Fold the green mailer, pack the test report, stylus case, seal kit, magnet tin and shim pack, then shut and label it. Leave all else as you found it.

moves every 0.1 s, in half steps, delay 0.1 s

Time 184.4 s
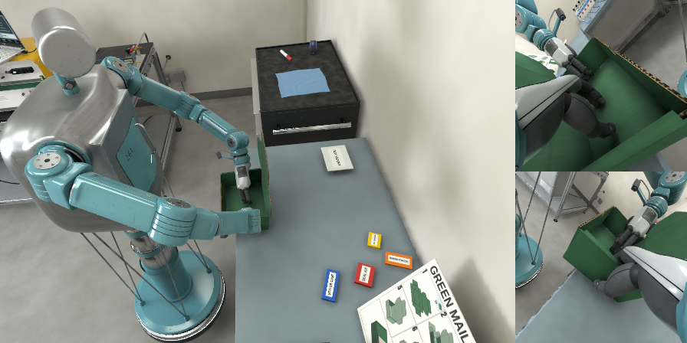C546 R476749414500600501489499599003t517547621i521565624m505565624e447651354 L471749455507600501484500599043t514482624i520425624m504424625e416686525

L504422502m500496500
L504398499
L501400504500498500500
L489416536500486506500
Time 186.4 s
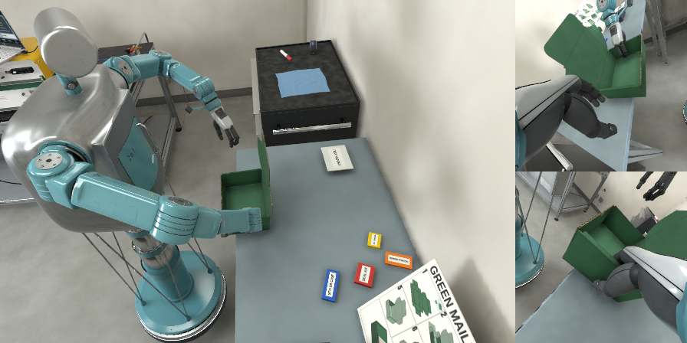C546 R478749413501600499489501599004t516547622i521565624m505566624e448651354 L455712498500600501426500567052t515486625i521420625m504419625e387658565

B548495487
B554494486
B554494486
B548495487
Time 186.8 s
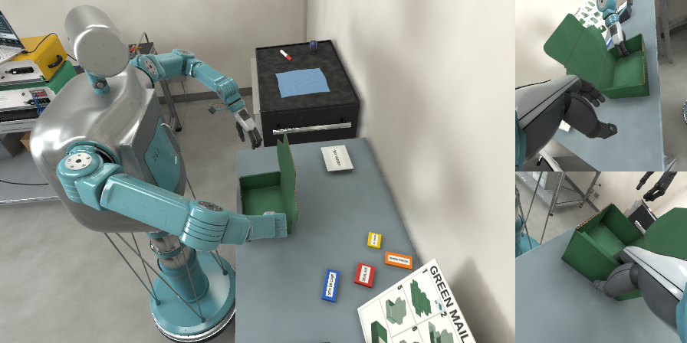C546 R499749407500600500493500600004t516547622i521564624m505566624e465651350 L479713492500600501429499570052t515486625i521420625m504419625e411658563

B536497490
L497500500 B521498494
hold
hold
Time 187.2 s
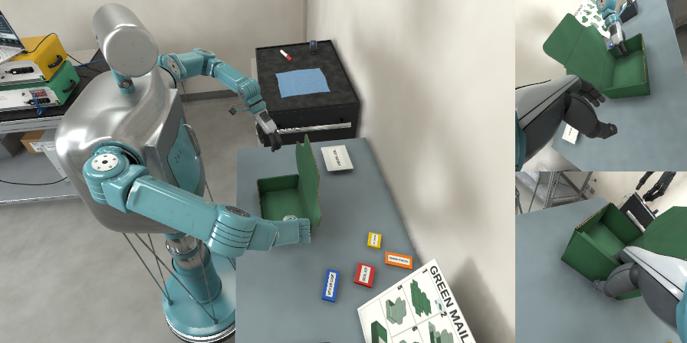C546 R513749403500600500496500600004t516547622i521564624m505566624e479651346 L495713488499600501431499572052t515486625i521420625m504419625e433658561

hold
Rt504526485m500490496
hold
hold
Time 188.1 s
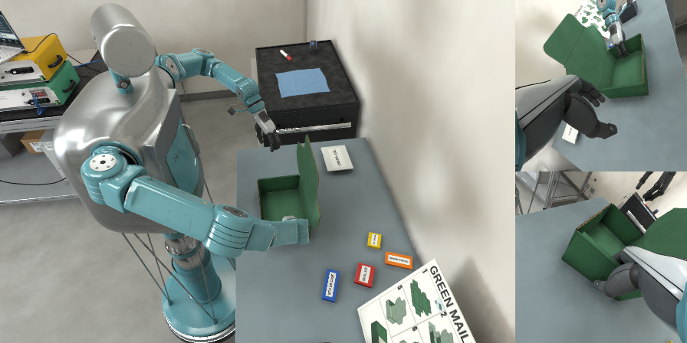C546 R512749402500600500496500600004t516546622i521564624m505566624e478650346 L494713489500600501431499572052t515486625i521420625m504419625e432658561

Rt503519491i499487496m500493498
Rt501506498i500496499m500498500
Rt500499500i500501500m500501500
Rt500499500i500501500m500501500
Rt500499500i500502500m500502500
Rt500498500i500502500m500502500
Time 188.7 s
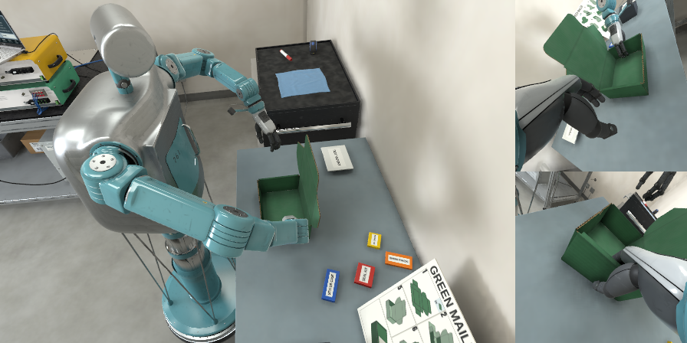C546 R512749403500600499496501600008t516544623i521566625m505567625e478650346 L494713489500600501431499572052t515486625i521420625m504419625e432658561

Rt500490500i500507500m500506500
Rt500476501i500512500m500512500
Rt499478502i500512501m500511501
Rt499485501i500507500
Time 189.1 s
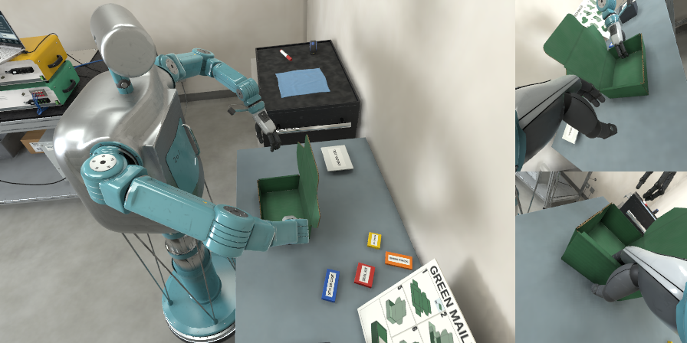C546 R512749403500600499496501600033t516528624i521576625m505577625e478650346 L494713489500600501431499572052t515486625i521420625m504419625e432658561

Rt500493500i500503500m500502500
Rt500497500i500501500
Ri500499500m499500500
Ri500497500
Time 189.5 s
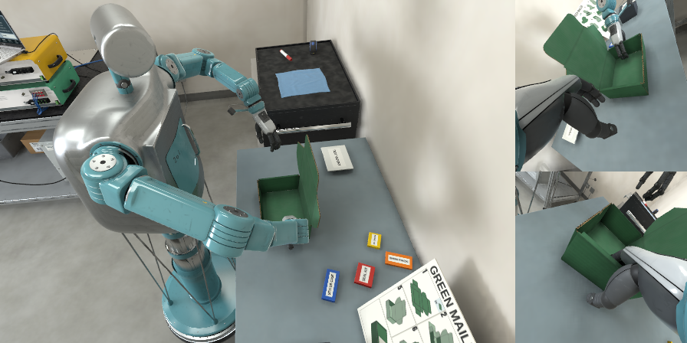C546 R512749403500600499496501600047t515518624i521579625m504580625e478650346 L494713489500600501431499572052t515486625i521420625m504419625e432658561

hold
Rm500501500
Ri500498500
hold
hold
R497500500m500500501
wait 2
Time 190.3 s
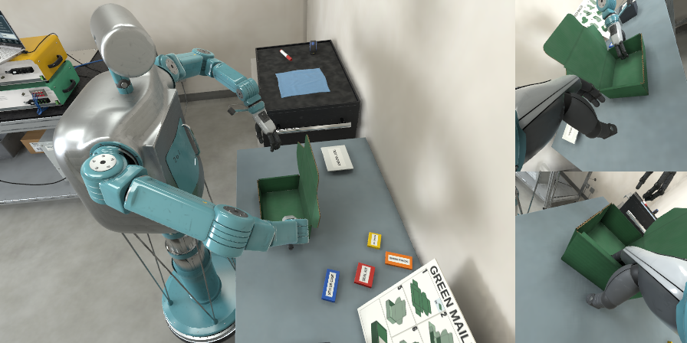C546 R512749403500600500496501600046t515518624i521576625m504580625e478650346 L494713489500600501431499572052t515486625i521420625m504419625e432658561

hold
R497482500 L509496523t500493500i500506500m500506500
R497464500 L516492544499500498500t500488500i500511500m500511500
R498450501m500499499 L515490540t500487500i500512500m500512500
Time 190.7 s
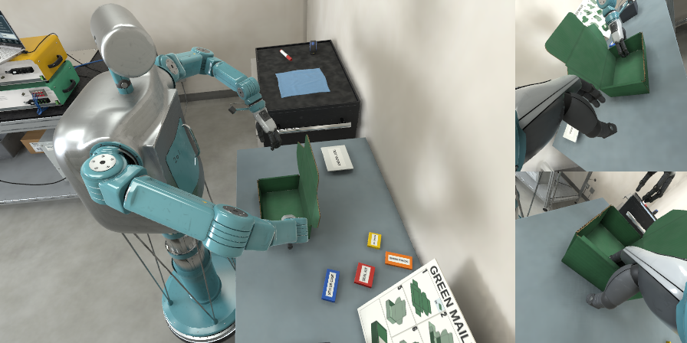C546 R511746403500600500496500600046t515518624i521576625m504580626e479649345 L496712492500600501431499572045t515483625i521423626m504423625e431657561

R498446501m500497499 L507496520t500496499i500503500m500501500
R500430500m500496499 L504498507t501486497i500509498m501505499
R502420499m500497500e495438478 Lt500497500i500504500m500505500
R502434499e492458478 Lt501491498i500507498m500505499
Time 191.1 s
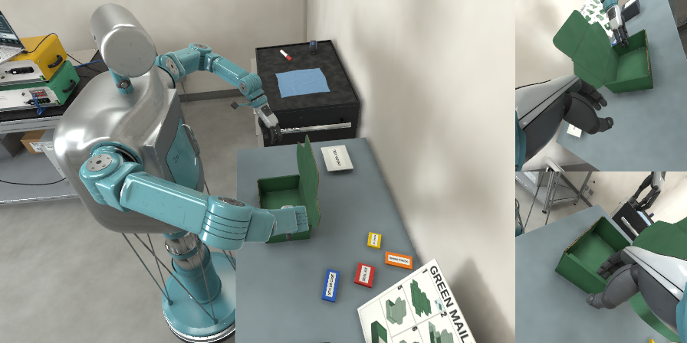C546 R511733403501600499496501600044t515518624i521576625m504577625e479638342 L497711496500600500431500572021t515469623i521435625m504431625e430653563

R500460497e494474487 Lt500504501i500499501m500501500
R496482493 Lm500500501
R492492488500502500500 Lm500500501
R488496479500504500500
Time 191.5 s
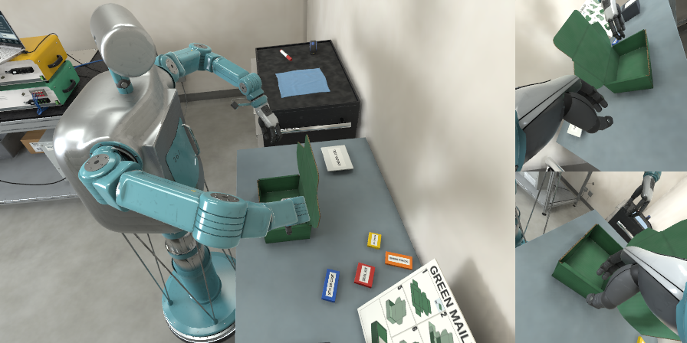C546 R510725401501600499497501600044t515518624i521576625m504576625e477631338 L497711496500600500431500572022t515471624i521435626m504434626e430653563

R484496472500504500500e481500466
R480496464500504500500e473510452
R477498457501506502500e469506451
R473498450501508502500e462504446
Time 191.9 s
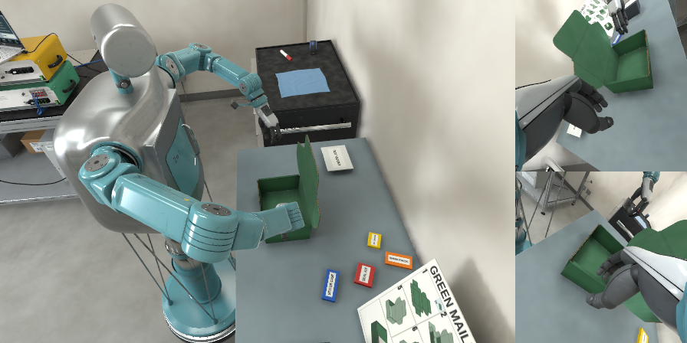C546 R507724395501600499500501600044t515518624i521576625m504576625e474631332 L497711496500600500431500572023t515472624i521435626m504434626e430653563

R466498445500508500500e454508439
R461498436500508500500e439512431
R460496429500508500500e430512431
R455498423500510500500e416520429
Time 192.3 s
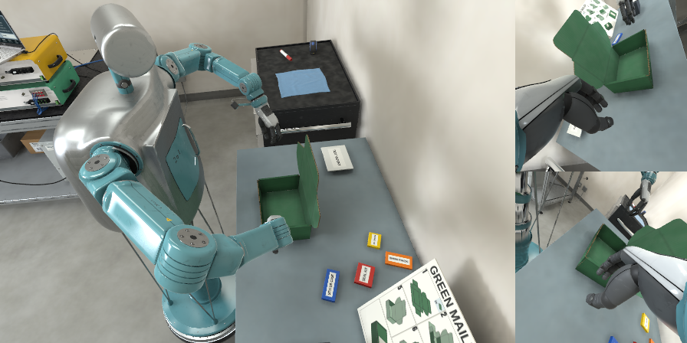C546 R500723383501600500506500600044t515518624i521576625m504576625e464633319 L497711496500600500431500572023t515472624i521435626m504434626e430653563

R451502418500512500500e409522433
R449500409500512500500e403516441
R445502405501512502500
R441502400501514502500
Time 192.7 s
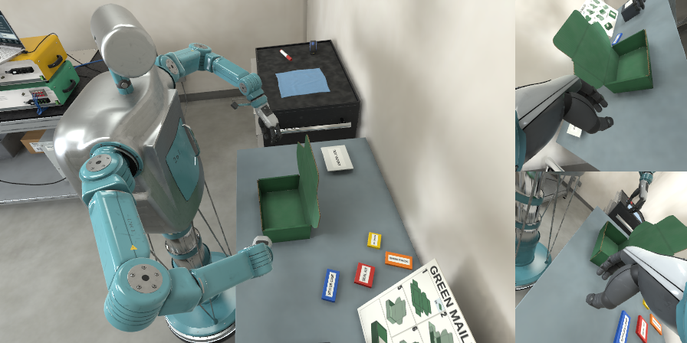C546 R489723364501600500514500599044t515518624i521576625m504576625e445636305 L497711496500600500431500572023t515472624i521435626m504434626e430653563

R439504394498516501500
R434502388498516501500
R436500391500514500500
R460498431500508500500
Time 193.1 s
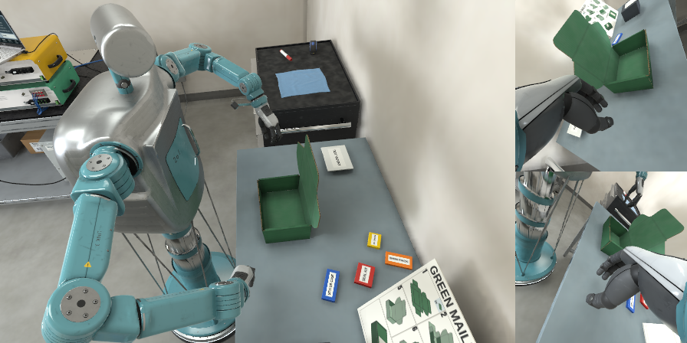C546 R476724342501600500525499597044t515518624i521576625m504576625e421636297 L497711496500600500431500572023t515472624i521435626m504434626e430653563

R486500475
hold
hold
hold
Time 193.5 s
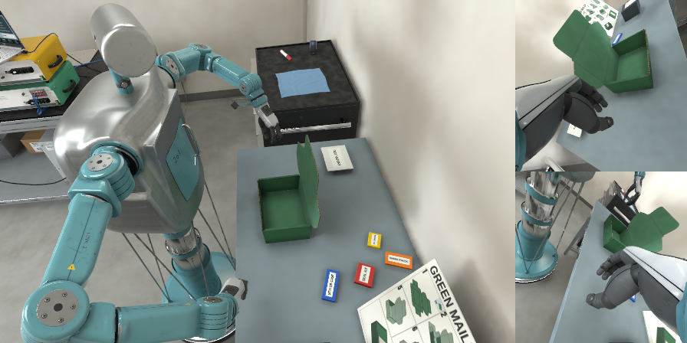C546 R473724336501600500528499596044t515518624i521576625m504576625e412636296 L497711496500600500431500572023t515472624i521435626m504434626e430653563

hold
L499498498
hold
hold
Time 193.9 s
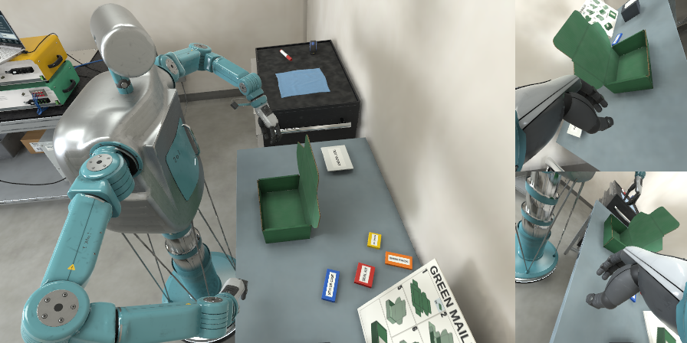C546 R473724336501600500527500596044t515518624i521576625m504576625e412636296 L497711496500600500431500572023t515472624i521435626m504434626e430653563

hold
B499500504
B499499515
B498499530
B497498545
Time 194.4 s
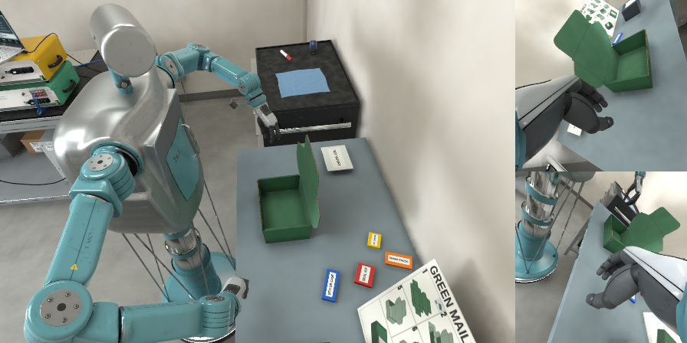C546 R474724337501600500526500597044t515518624i521576625m504576625e414636296 L496711497500600500429500571023t515472624i521435626m504434626e427653563

B497497557
B497497564
B497497568
B496497568
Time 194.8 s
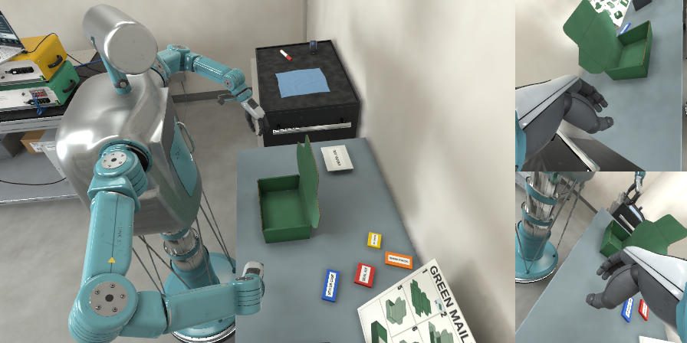C546 R487724349501600500510500600044t515518624i521576625m504576625e435636299 L482711511500600500419500558023t515472624i521435626m504434626e404653565

B496497563
B497498555
B498498543
B499499529
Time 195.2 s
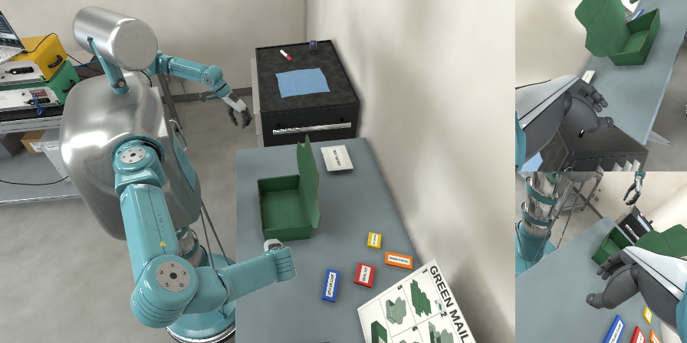C546 R500724366501600500490500600044t515518624i521576625m504576625e459636307 L464711523500600500409500542023t515472624i521435626m504434626e377653561

B499500513
hold
hold
hold
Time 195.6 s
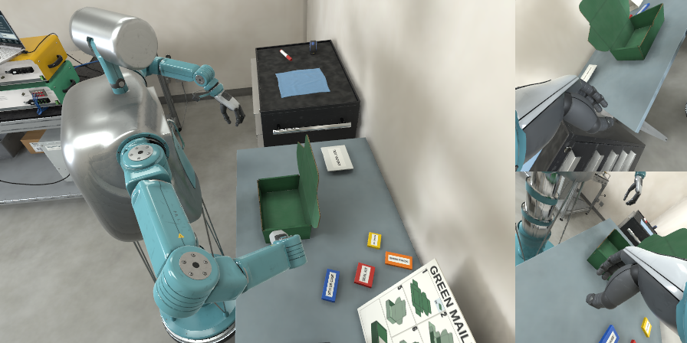C546 R503724371501600500485500599044t515518624i521576625m504576625e465636310 L459711526500600500407500537023t515472624i521435626m504434626e370653560

hold
hold
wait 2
R500498500 L500498500
Re492512496 Le500506503
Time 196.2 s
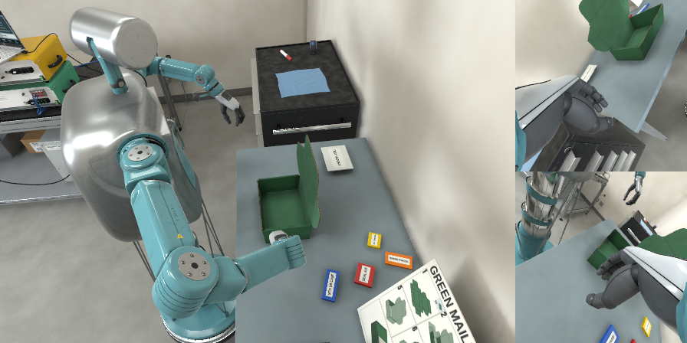C546 R503724371501600501485500599044t515518624i521576625m504576625e465636310 L459711526500600500407500537023t515472624i521435626m504434626e370653560

Re486522493 Le500510506
Re484528493 Le500514506
Re482530491 Le500514506
Re482534491 L500498500e500518506
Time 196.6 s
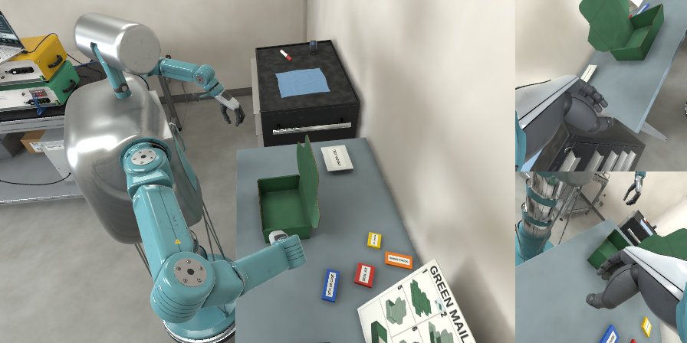C546 R503724371501600500485500599044t515518624i521576625m504576625e462640309 L459711526500600500407500537023t515472624i521435626m504434626e370655560

Re481538493 Le501520507
Re482540494 Le501520507
Re482540494 Le502522506
Re485540495 Le501522504
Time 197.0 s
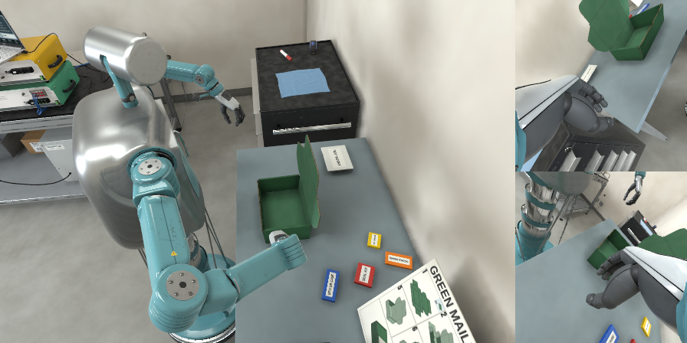C546 R503724371501600500485500599044t515518624i521576625m504576625e459648307 L459711526500600500407500537023t515472624i521435626m504434626e370659562

Re487536498 Le501520504
Re490532498 L500502500e501518504
R500502500e493528498 Le501516504
Re494522500 Le503514503
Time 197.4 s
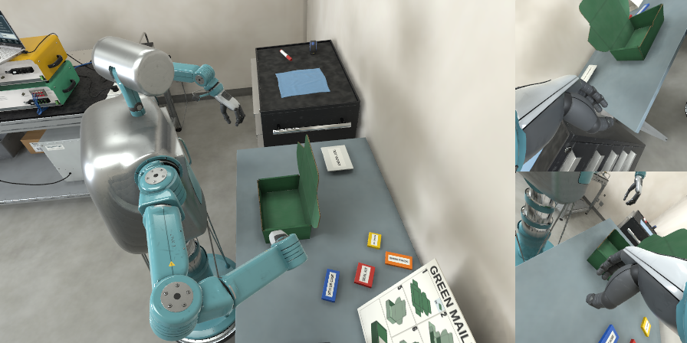C546 R503723371501600500485500599044t515518624i521576625m504576625e456655307 L459711526500600500407500537023t515472624i521435626m504434626e370663563

R500502500 L500502500
hold
hold
hold
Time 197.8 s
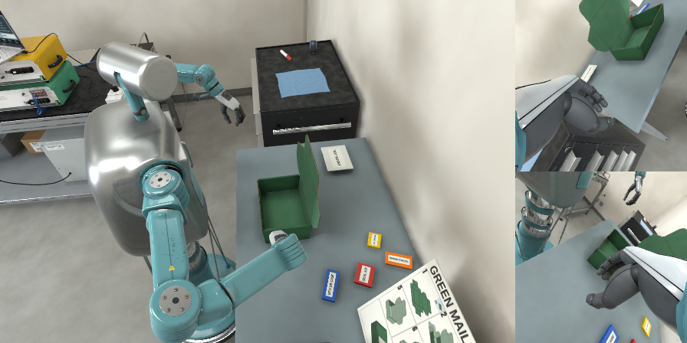C546 R503724371501600501485500599044t515518624i521576625m504576625e455658306 L459711526500600500407500537023t515472624i521435626m504434626e370665563

hold
hold
Re499506498
Re494518500 Le500506500
Re493526501
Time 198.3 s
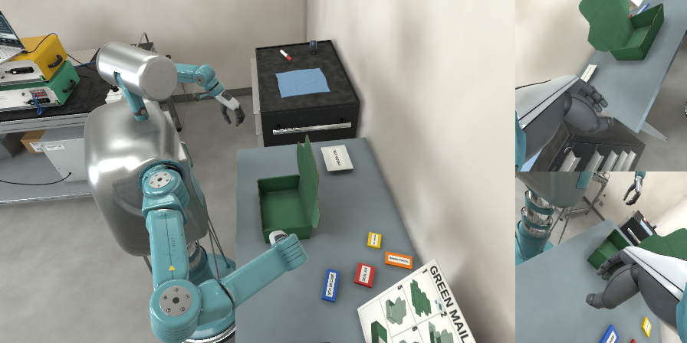C546 R503724371501600500485500599044t515518624i521576625m504576625e454660306 L459711526500600500407500537023t515472624i521435626m504434626e370666563

Re494528502
Re493528501
Re494528502
Re493536504
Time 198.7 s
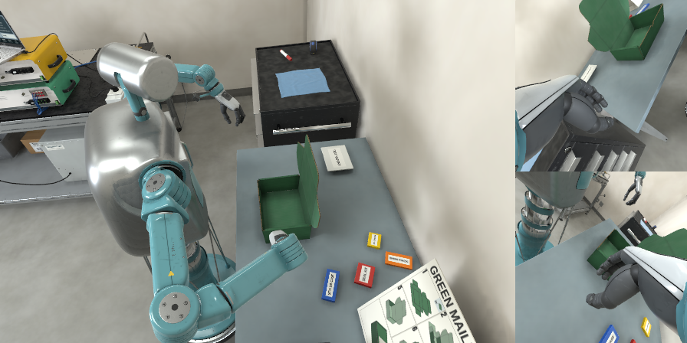C546 R503724371501600501485500599044t515518624i521576625m504576625e453666307 L459711526500600500407500537023t515472624i521435626m504434626e370666563

Re490538503
Re492540506
Re494542508
Re493548511
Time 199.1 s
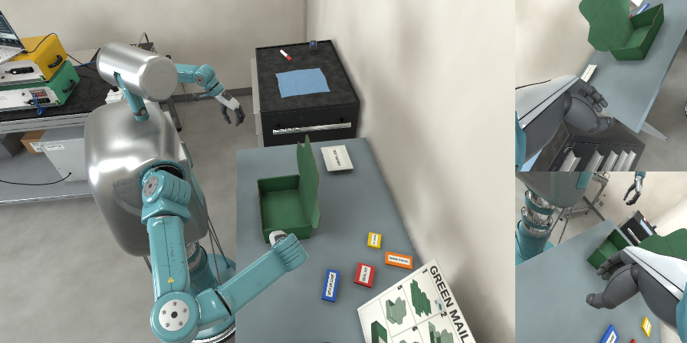C546 R503724371501600501485500599044t515518624i521576625m504576625e452672307 L459711526500600500407500537023t515472624i521435626m504434626e370666563

Re493550514
Re494554518
Re495558522
Re496548520
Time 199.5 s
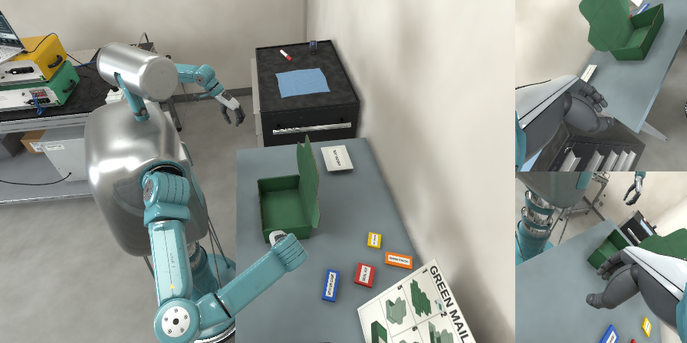C546 R503724371501600501485500599044t515518624i521576625m504576625e450686312 L459711526500600500407500537023t515472624i521435626m504434626e370666563

hold
hold
L550514484498494488500
L600530470496486477500
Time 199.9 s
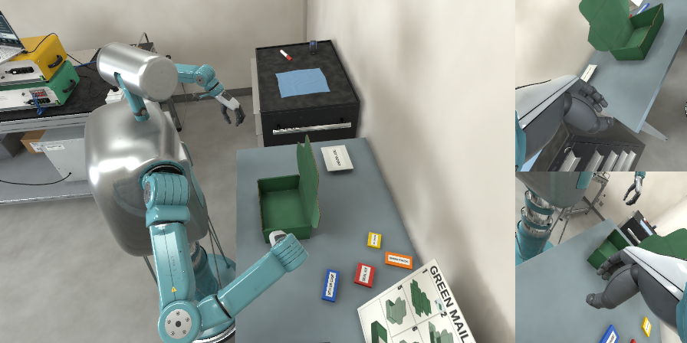C546 R503724371501600501485500599044t515518624i521576625m504576625e450689313 L459711526500600500407500537023t515472624i521435626m504434626e370666563

L622538462495482470500e585608480
L621538463497482469500
L618536460497482469500
L618536460496482467500
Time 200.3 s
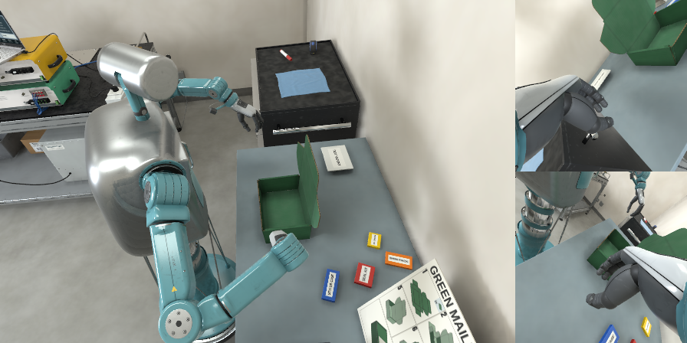C546 R503724371501600500485500599044t515518624i521576625m504576625e450688313 L482718520519598498405518526023t515472624i521435626m504434626e386686559

L621538463496482467500
L619540464497482469500
L616540464497482469500
L616540467497482469500
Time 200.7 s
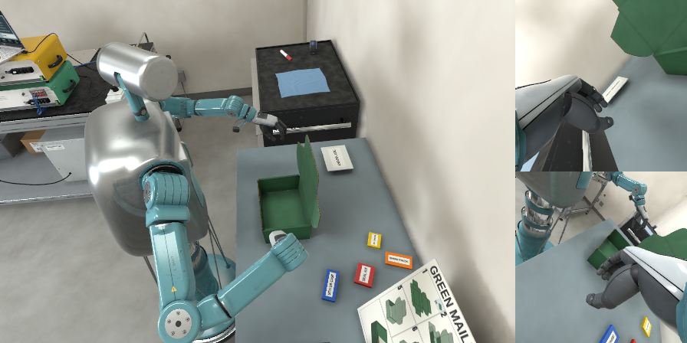C546 R503724371501600500485500599044t515518624i521576625m504576625e450688313 L508726512540592499409540513023t515472624i521435626m504434626e402705546

L619540467497482469500
L618540466497482469500
L611538466497484469500
L596532471498486473500
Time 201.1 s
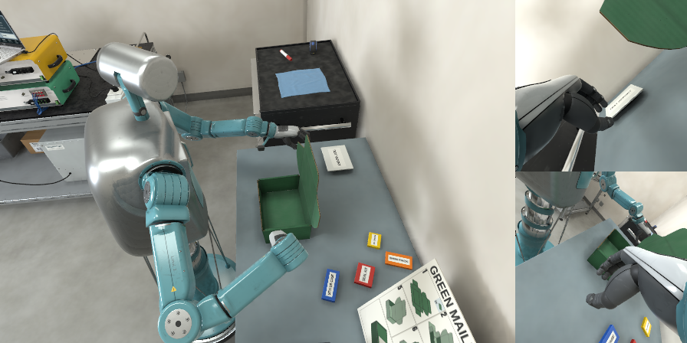C546 R503724371501600500485500599044t515518624i521576625m504576625e450688313 L537734504561579502421561499023t515472624i521435626m504434626e420719517

L566524478499490483500
L535514486499494490500
L513506494
hold
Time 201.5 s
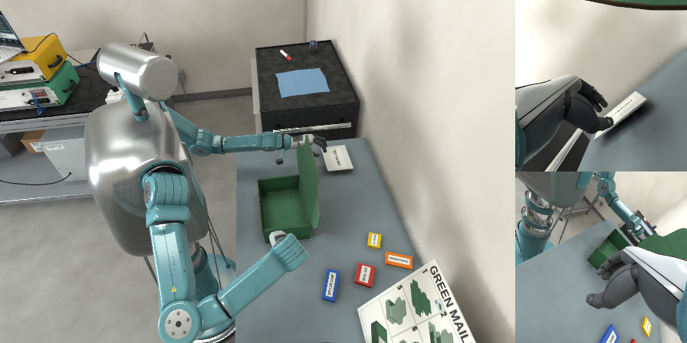C546 R503724371501600500485500599044t515518624i521576625m504576625e450688313 L549738500569572505428569494023t515472624i521435626m504434626e427719503

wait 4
L501500502
hold
hold
hold
L503526500
